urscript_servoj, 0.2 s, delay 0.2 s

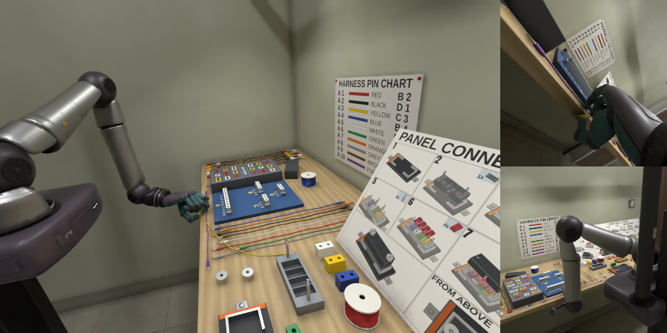R joints -71 68 -6 113 -89 70 160, 395 211 -10, 51 -44 -74, 82 -3 58, 11, tips 17 28 106, 17 66 107, 6 44 74, -10 40 66, -21 39 60. Torso joints 663. Base. Camera 482 -495 405, 13 93 -35, 98 -18 -12
servoj([-1.2394, 1.1785, -0.1000, 1.9798, -1.5584, 1.2303, 2.7956])
rq_move(225)
set_thumb([0.017, 0.028, 0.106])
set_index([0.017, 0.066, 0.107])
set_middle([0.006, 0.044, 0.074])
set_ring([-0.010, 0.040, 0.066])
set_little([-0.021, 0.039, 0.060])
set_torso([0.663])
set_base([0.000, 0.000, 0.0000])

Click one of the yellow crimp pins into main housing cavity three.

servoj([-1.1212, 1.0097, -0.0919, 2.0777, -1.7003, 0.9819, 2.7356])
rq_move(238)
set_thumb([0.017, 0.032, 0.105])
set_index([0.018, 0.062, 0.106])
set_middle([0.006, 0.044, 0.070])
set_ring([-0.010, 0.040, 0.062])
set_little([-0.021, 0.040, 0.058])
